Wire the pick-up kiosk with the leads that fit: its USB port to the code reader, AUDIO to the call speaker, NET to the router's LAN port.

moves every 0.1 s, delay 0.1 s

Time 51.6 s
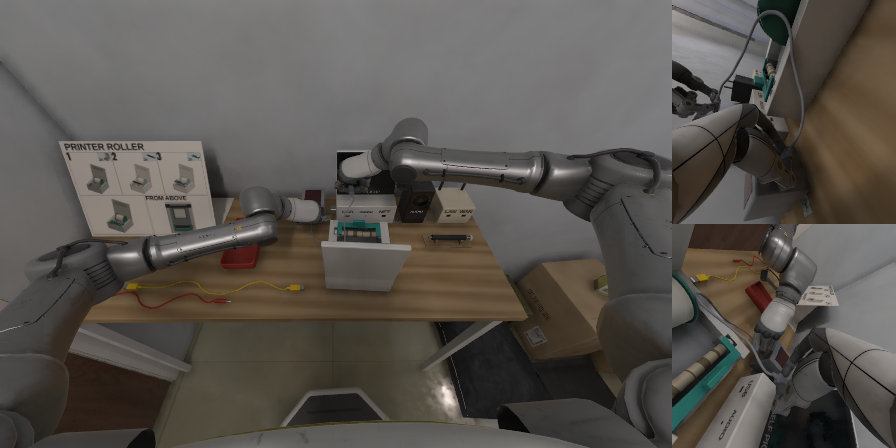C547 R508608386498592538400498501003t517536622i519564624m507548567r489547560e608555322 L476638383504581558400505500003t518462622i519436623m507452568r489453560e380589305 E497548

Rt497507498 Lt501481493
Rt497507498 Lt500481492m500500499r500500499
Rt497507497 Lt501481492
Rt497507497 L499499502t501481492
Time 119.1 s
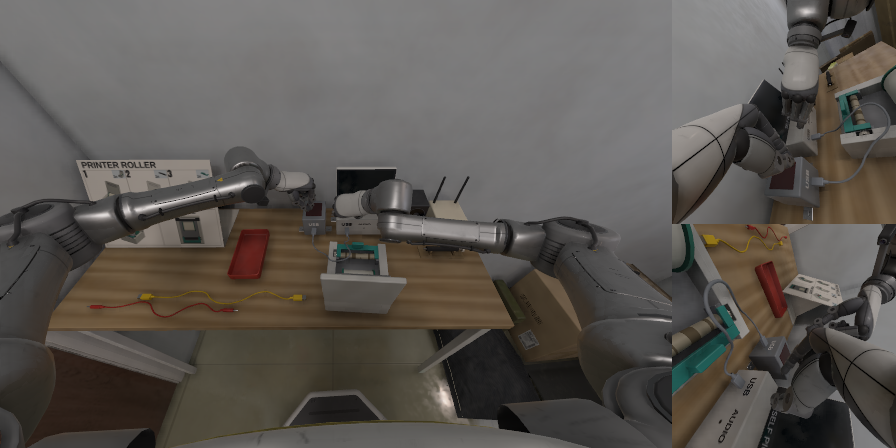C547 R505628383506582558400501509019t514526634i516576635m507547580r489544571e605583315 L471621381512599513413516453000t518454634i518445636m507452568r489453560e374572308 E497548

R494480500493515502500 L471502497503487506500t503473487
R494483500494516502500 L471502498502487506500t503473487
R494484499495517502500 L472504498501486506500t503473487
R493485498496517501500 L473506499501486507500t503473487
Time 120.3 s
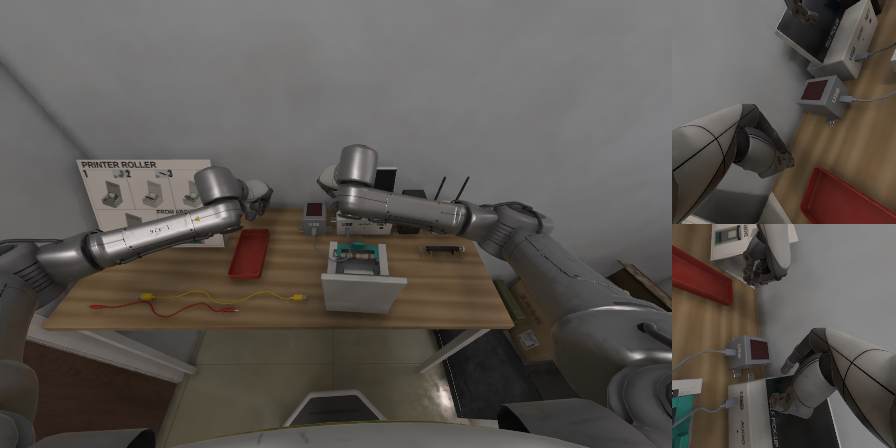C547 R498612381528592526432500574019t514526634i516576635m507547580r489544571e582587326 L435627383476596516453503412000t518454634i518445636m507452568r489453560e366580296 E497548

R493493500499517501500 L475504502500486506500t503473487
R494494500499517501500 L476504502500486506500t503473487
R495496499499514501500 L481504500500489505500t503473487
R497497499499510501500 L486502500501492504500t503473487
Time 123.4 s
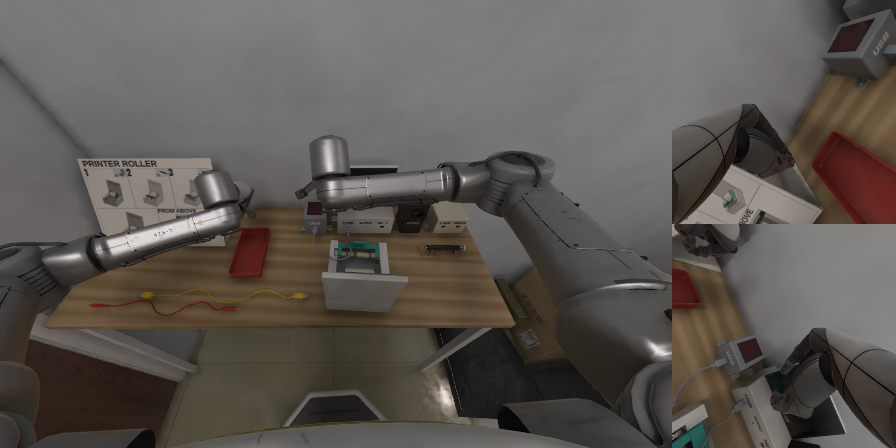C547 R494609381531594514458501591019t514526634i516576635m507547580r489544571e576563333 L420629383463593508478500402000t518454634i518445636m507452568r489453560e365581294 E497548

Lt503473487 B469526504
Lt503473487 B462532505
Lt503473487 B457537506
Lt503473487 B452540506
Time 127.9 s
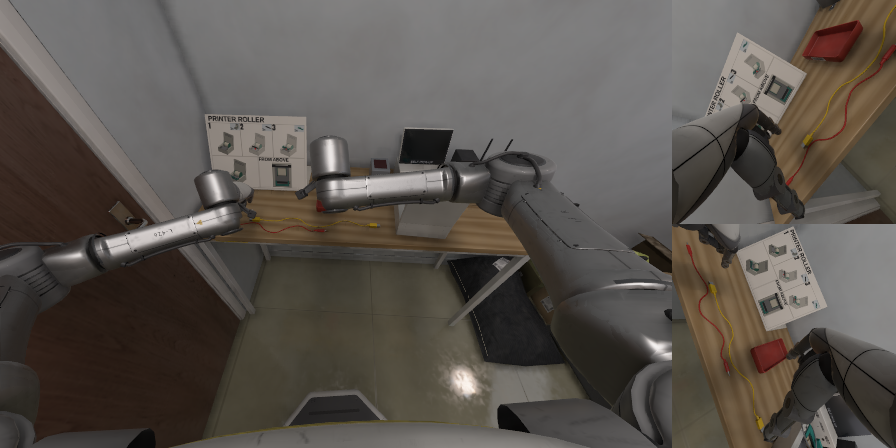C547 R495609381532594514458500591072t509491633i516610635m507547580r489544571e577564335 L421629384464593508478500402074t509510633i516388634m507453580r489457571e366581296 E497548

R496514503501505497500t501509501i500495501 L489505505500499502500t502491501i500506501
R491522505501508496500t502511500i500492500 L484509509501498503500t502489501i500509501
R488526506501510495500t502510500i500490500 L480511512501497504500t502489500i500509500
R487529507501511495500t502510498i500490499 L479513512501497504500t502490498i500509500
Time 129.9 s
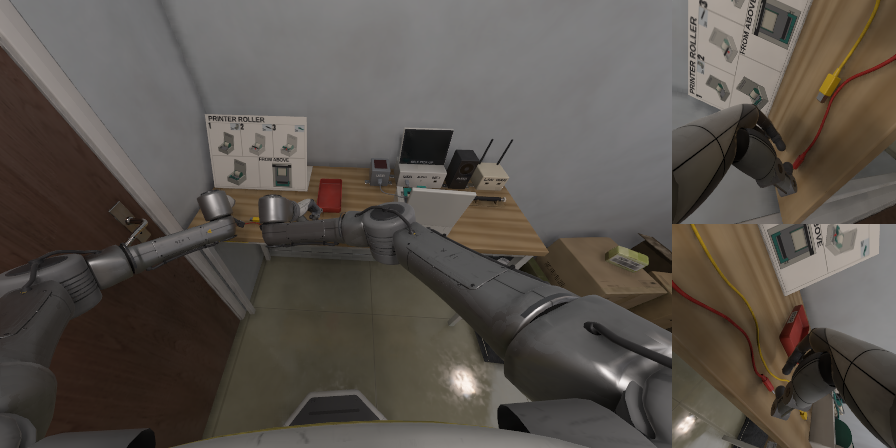C547 R480654392556583495508501600008t517532622i518567623m507547580r489544571e524586326 L390655402446584505491500400008t517467622i519434623m507453579r489457570e374590298 E497548

R502501499t500501500 L501501499r500500501
R503503499 L500502499
R504506498t500506498i501493497m500500498r500500499 L499504499
R505508498t500501500i500499500m499500500r500500501 L498505499
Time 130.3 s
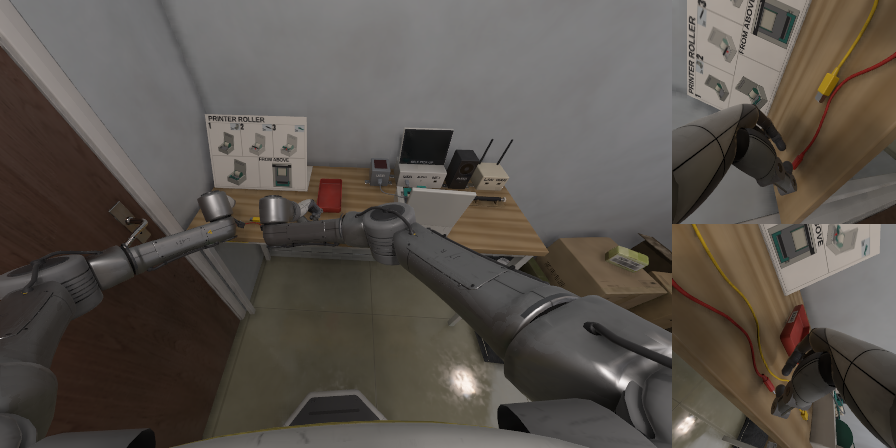C547 R481656392556583495507501600007t517534622i518566624m507547580r489544571e525587325 L390656402446584505490500400009t517467622i519431624m507453580r489457571e374590297 E497548

R505509498500501500500t500501500i500499500r500500501e495503497 L498507499
R504509499t500499501i500503501 L498507499
R503506499i500502501 L498505499
R503504498e497499499 L499503500
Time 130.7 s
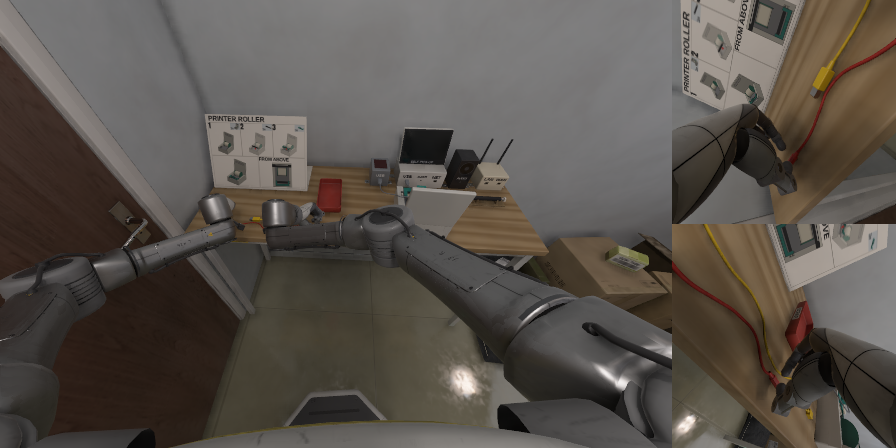C547 R482660392556582494508501600004t517536622i519565623m506547580r489544572e524588324 L389659402446584505490500400009t517467622i519431624m507453580r489457571e375592297 E497548

L500501499500501501500
hold
R501499498
hold
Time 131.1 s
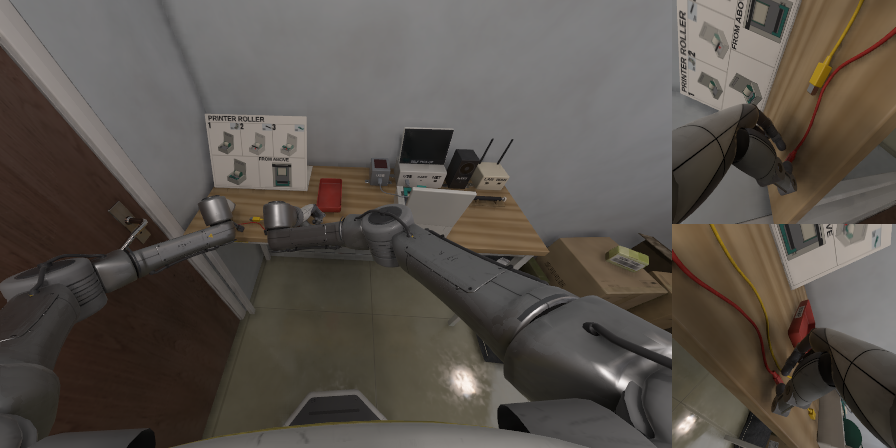C547 R482661392556583495508501600005t517536622i519566624m506547580r489544572e524588325 L388660402446584506490500401009t517467622i519431624m507453580r489457571e375592297 E497548

hold
hold
hold
L502498499
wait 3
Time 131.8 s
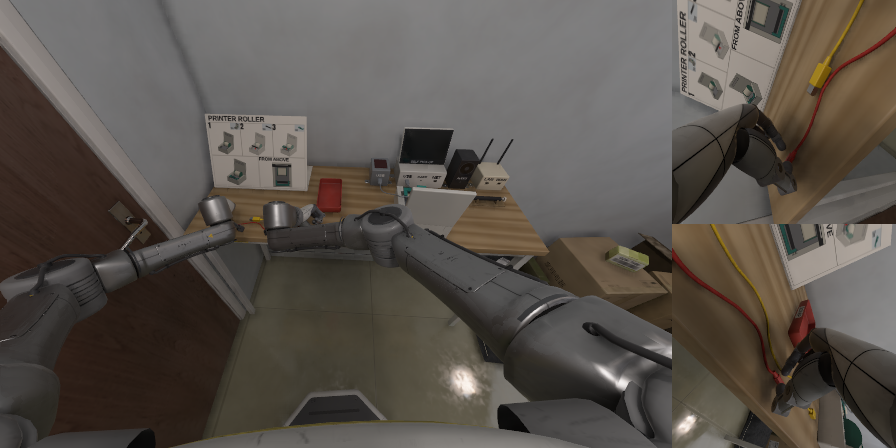C547 R482661392556583495508501600005t517536622i519566624m506547580r489544572e524588325 L389660402446584506490500401009t517467622i519431624m507453580r489457571e375592297 E497548

R502500498502500500500 L500501499502500500500
R502502498503500500500 L500504499503500499500
R502503498503500500500 L500504499503500499500
R502502498503500500500 L500503499503500500500
R502501499 L500501499
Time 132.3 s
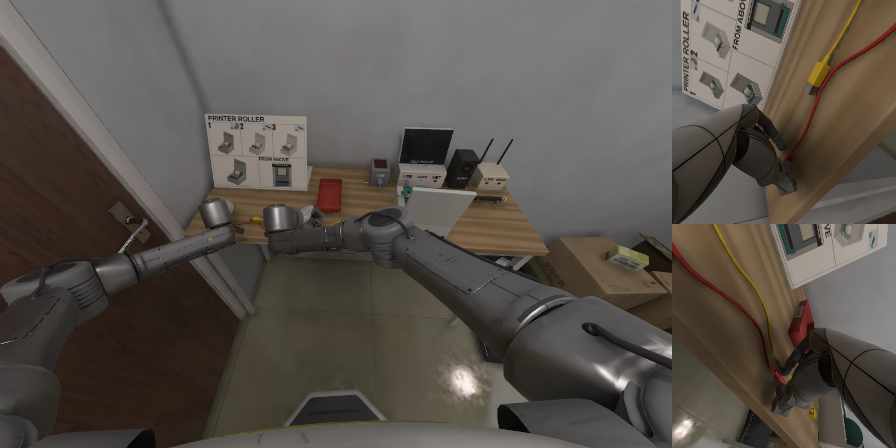C547 R482662392556583498508497600005t517536622i519566624m506547580r489544572e525589324 L388662402447584508490503401009t517467622i519431624m507453580r489457571e375594296 E497548

R502501499e494496499 L500501499
hold
L501499499
hold
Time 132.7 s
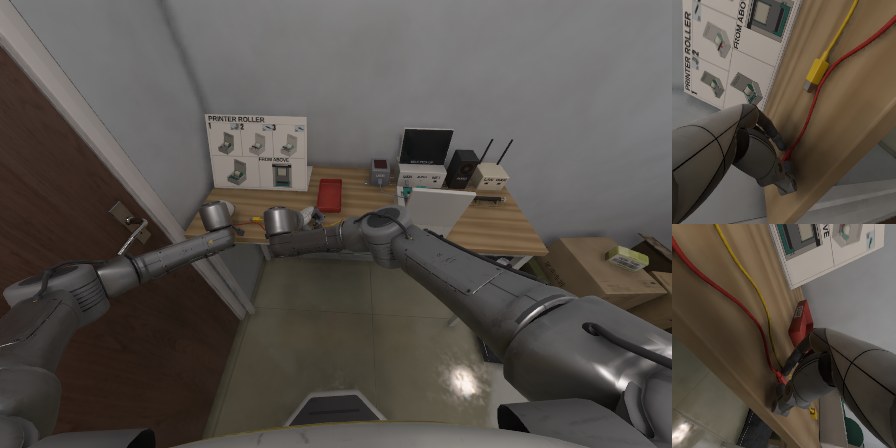C547 R483663392556583499508496600005t517536622i519566624m506547580r489544572e524588325 L388663402446584509490504401009t517467622i519431624m507453580r489457571e375595296 E497548

hold
R501500498 L501499499
R501501498e495498499 L501500500
hold
Ri499499500 L501500499
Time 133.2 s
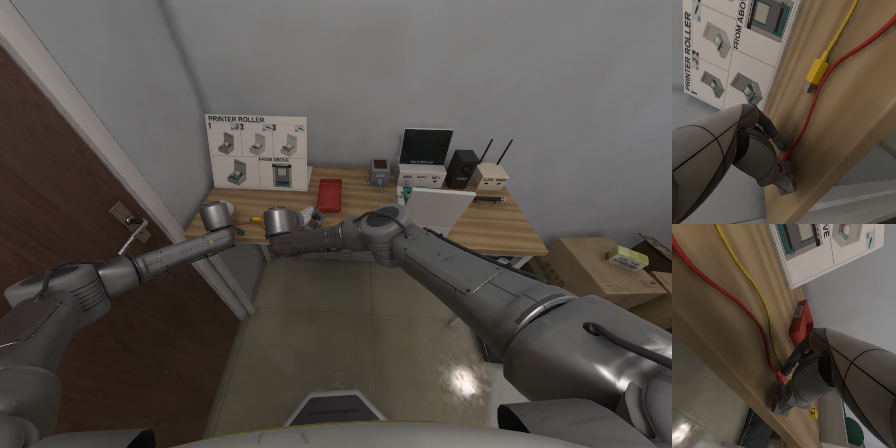C547 R482663392556583499508496600005t517536622i519567624m506547580r489544572e524587325 L388663403446584509490505401009t517467622i519432624m507453580r489457571e375595296 E497548

Li499499500
Rt500500501
Rt500501501i500498500 Lt500499500i500502500
Rt501504501i501495500 Lt501496501i501505500
hold
Rt501505500i501494500 Lt501496500i501505500
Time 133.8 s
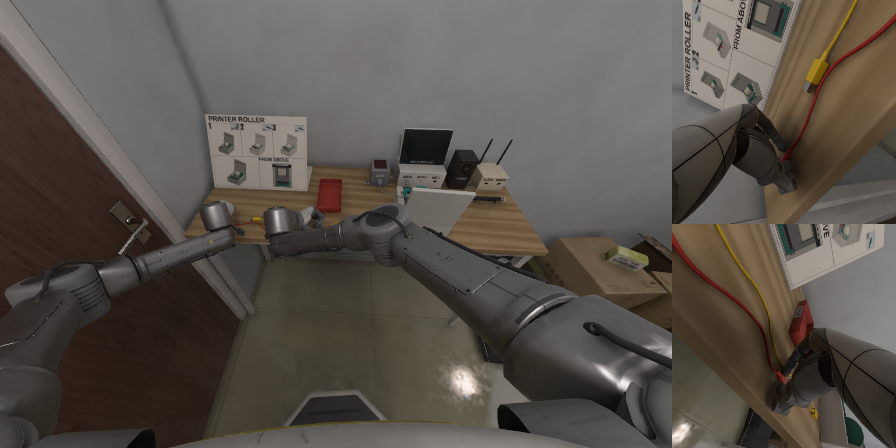C547 R482663392556583499508496600001t518538623i519564624m506546580r489544572e524587325 L388663403446584509490505401005t517465622i519435624m507453580r489457571e375595296 E497548

Rt501506500i500494500 Lt501495500i500505500
Rt500502500 Lt501495500i500505500
Rt500503499i500497498r500500499 Lt501495500i501505500
Rt500506497i501494496m500501498r500500497 Lt500499500i500501500
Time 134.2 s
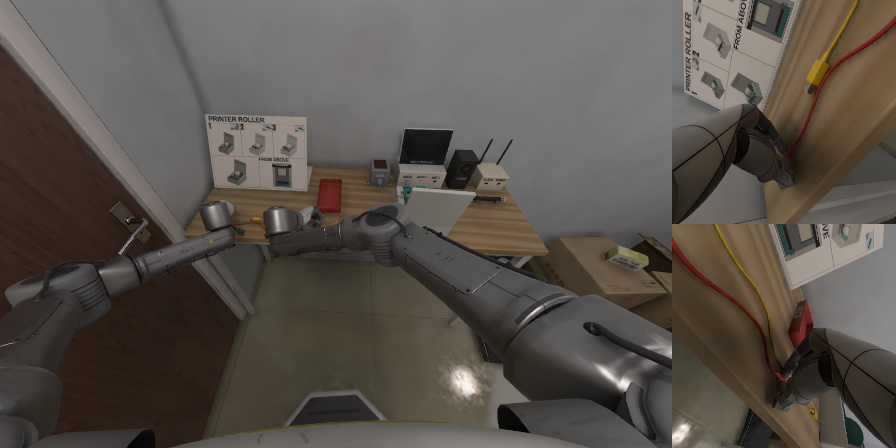C547 R482663392556583499508496600000t518540623i519562625m506546579r489544571e523587325 L388663403446584510490505401000t518461623i519438624m507453580r489457571e375595296 E497548

R502501498t501510496i502491495m501500496 L500500499t500497498i501504497m500500499r500500499
R502499499t501511496i502490495r500500497 L500499499t500493497i501508496m500500497r500500497
R502497499t501511496m500500497r500500497 L501497499t501490496i502511494m500500496r500500497
R502495498t501511496m500500497r500500497 L501495499t500493498i501507497r500500497
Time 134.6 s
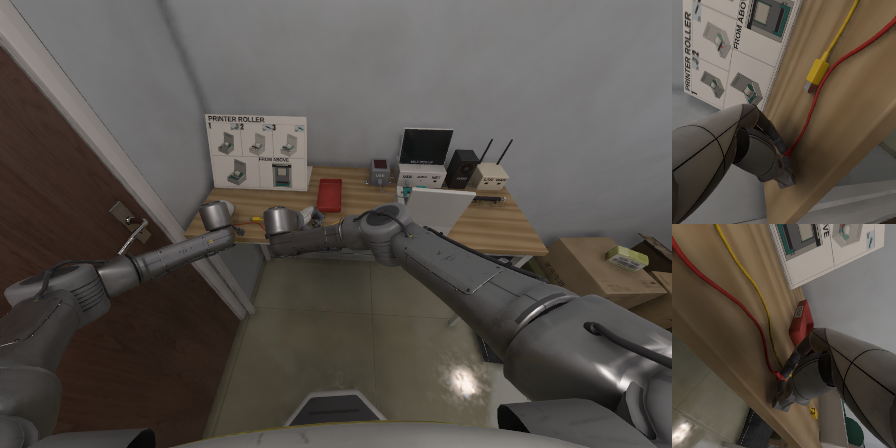C547 R482663392556583498508496600000t518541622i519561623m507547575r489544567e524587325 L388663402446584509490504401000t518460622i519439623m507453578r489456569e375594296 E497548

R502492498t500509496i501492496m500500497r500500497 L501492498t500496499i500503499m500500497r500500497
R501491499t500506498i501495498m500500497r500501497 L501490498m500500497r500500497
R501493499t500505498i501496498m500500497r500501497 Lm500500497r500500497
Rt500505498m500501497 Lt501495498i501504498m500500497r500499497
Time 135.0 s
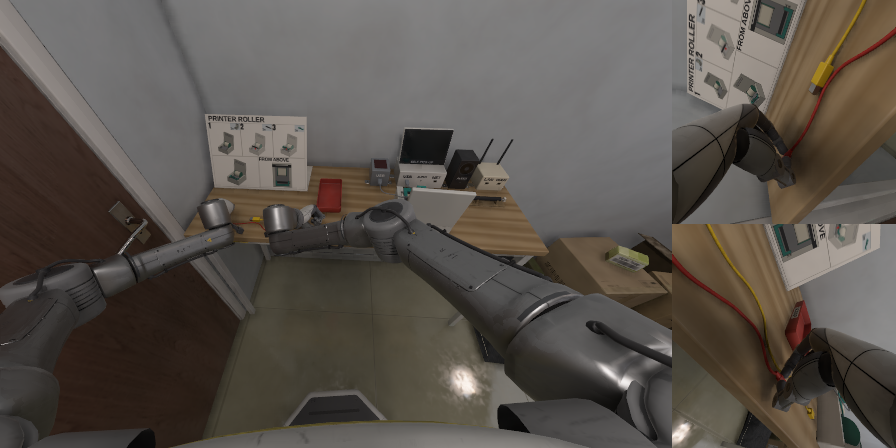C547 R482660392556583499508496600000t518540622i519561624m507547571r489545563e525586326 L388660402446584510490505401000t518460622i519439624m507453574r489456565e374593296 E497548

Rt500505498r500501498
Rt500505498m500501499 Lm500499497r500499498
R501498498t500505498r500501499 L501497499i501505498r500499498
R501491498t500505498i500495498 L502490499t501494498m500499498
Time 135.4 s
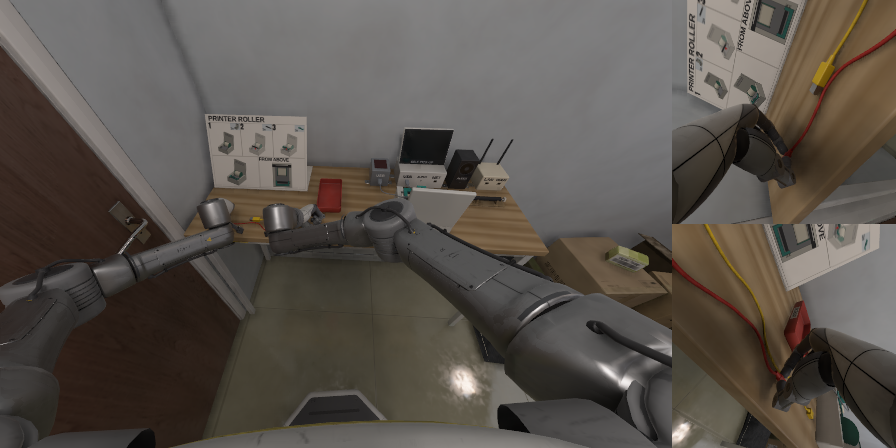C547 R482660391556583498508496600000t518541622i519562623m507548569r489546562e525585326 L388660402446584509490504401000t518460622i519439623m507452570r489455562e374593295 E497548

R501482498t500506498m500501499 L504483498m500499498r500499499
R501473497t500506498r500501499 L507475498r500499499e495488504
R501467496 L509471497
R501466496500496500500t500507497i501493497e512480511 L510470497500502500500i501506498
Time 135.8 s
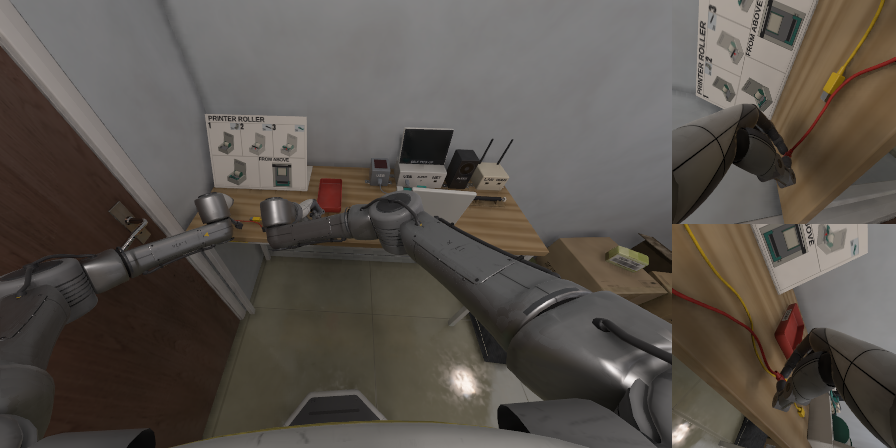C547 R482650391556583499508496600000t518541622i519562624m507549568r489547561e530580330 L390651402446584510489505401000t518460622i519439623m507451568r489454561e371589296 E497548

R502468496499491500500t500508497i501492497 L513471496500505500500i500505498
R505470495499488500500t501509496i502491496m500500499 L515472495500507500500
R507471495500487500500t501511495i502490495 L518474494499509500500
R507471494500487499500t501512495i502489494 L521474494499510500500t501493497i501506497
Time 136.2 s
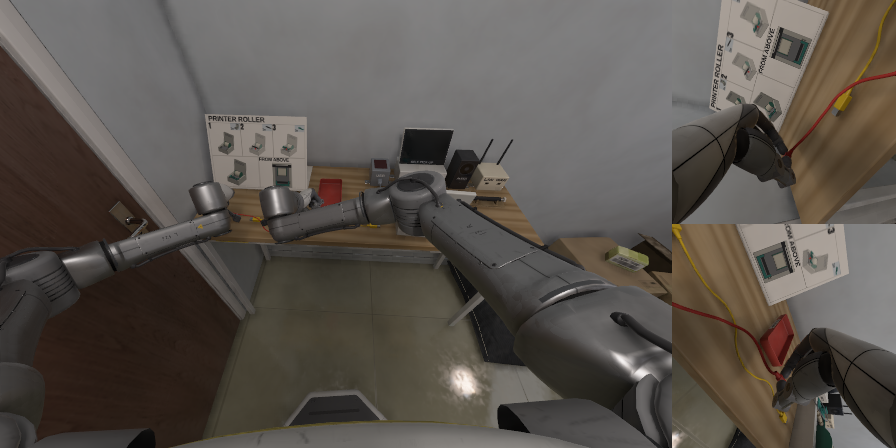C547 R483637390555583508492496600000t518541622i519561624m507549568r489547561e541572335 L396640400447584515480505402000t518460622i519439624m507451568r489454561e367583295 E497548

R507473493499487499500t501513495i502488494e524479508 L523475494500510500500t501492497i502507496m500500499
R508475493499486500500t501513495 L523476493500510500500t501490497i502509496
R508477494500486500500t501513495 L523478492500511500500t501489496i502510495e495486502
R508480494500487500500t501513495 L522480491500511500500t501491496i501508496
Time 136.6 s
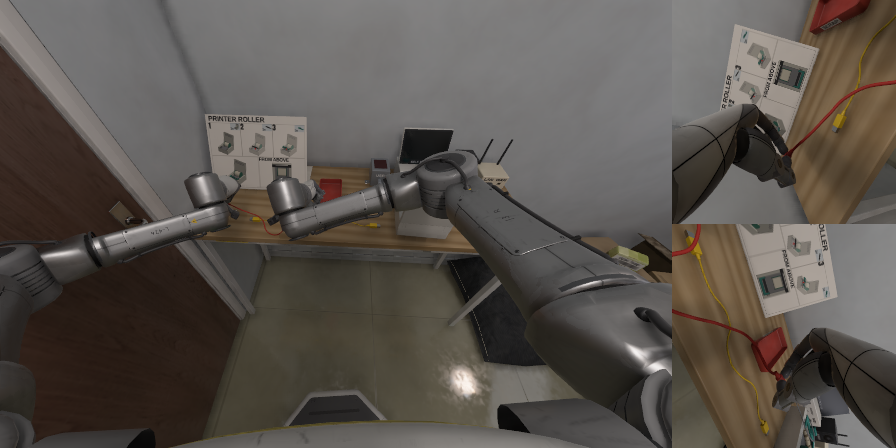C547 R486627388553582519472496596000t518541622i519561624m507549567r489547561e552564338 L405630398450584523465505407000t518459622i520439624m507451567r489454561e364577295 E497548

R507483494499487500500t501513495 L522481491499511500500t501490496i501510495
R507485494499486500500t501513494 L522482491499511500500t501488495i501511494
R508486494500486500500t501511495i502489495 L522483491500512500500t501488495i502512494
R509486494500487500500t501512494i502488494e523485500 L523484491500512499500t501491496i502508496r500499499
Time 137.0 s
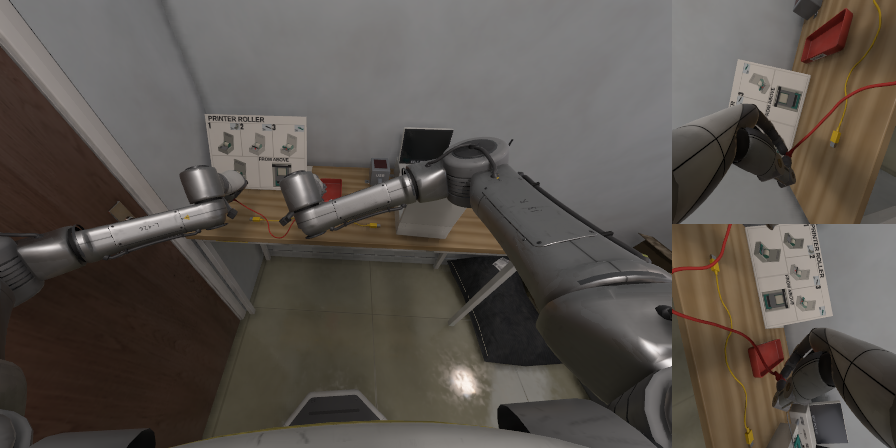C547 R488620386548582530453496588000t518541622i519561624m507549567r489547561e562558338 L414623394454583531449504414000t518459622i519440624m507451567r489454561e362573294 E497548

R509487494499487500500t501512495 L524484491499512499500t501493497i501507497
R509488494499487500500t500513495 L525484490499512500500t501494497i501505497
R510489495500487500500t500513495 L526485490500513500500
R510489495500486500500t500511495i502490495 L526486490500513500500t501495498i501505498
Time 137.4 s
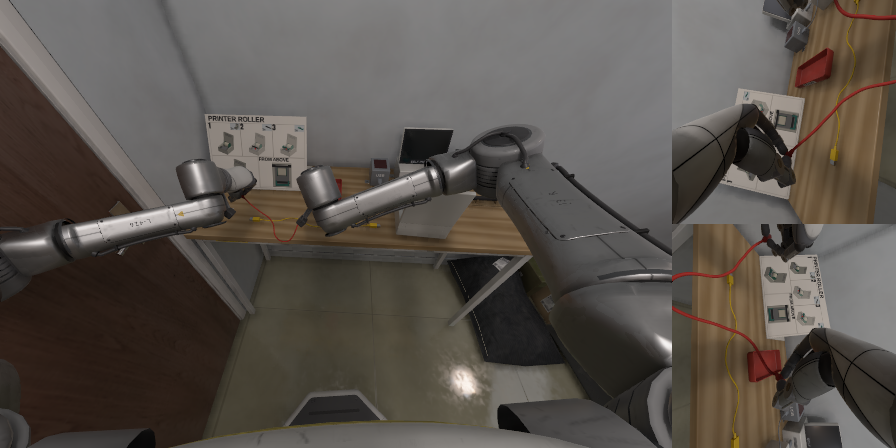C547 R491615384542582538436497577000t518541623i519561624m507549567r489547561e573553338 L425616391461584538434504425000t518458621i519441622m507451567r489453560e361568295 E497548

R510489495499486500500t500512494i502489494 L525488489500512500500t500495499i501505498
R510490494499486501500t500512494i502488494 L525489489500512500500t500495499i501505498
R511492494500487501500t500512495e525490493 L524489489500513500500t499502502i499498502m500502513r500504512e501489505
R512493495500487500500t500513495 L525491490499513499500t500499502i500502502
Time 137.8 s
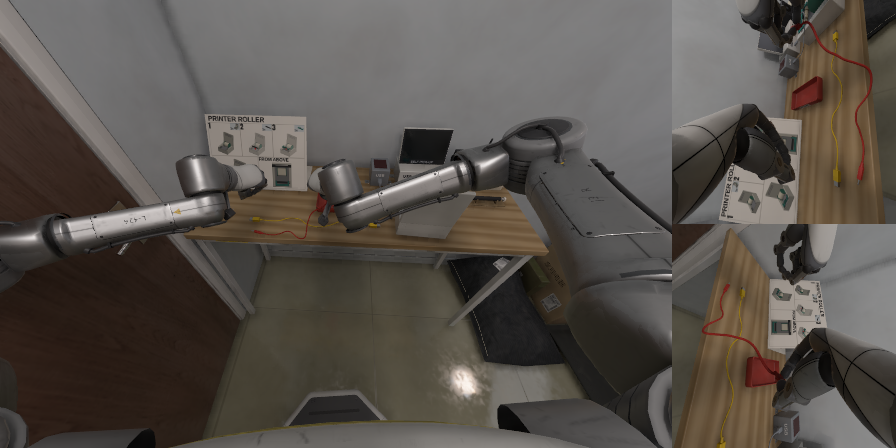C547 R495611383533582546422497562000t518541622i519561624m507549567r489547561e584548335 L435612386468583545422504438000t519456621i520443623m507453570r489454562e361565296 E497548

R512492495500486500500t500513495 L525493491499512499500t500499500i500501500r500502509
R512492495499486500500t500513494 L526493490499512500500t501492497i502507496m500499500r500499500
R514493495499487500500t500513494 L526492490500513500500t501487494i502512493m500500496r500500497
R514494495500487501500t500512494 L525492490500513500500t501487494i502513493r500500497
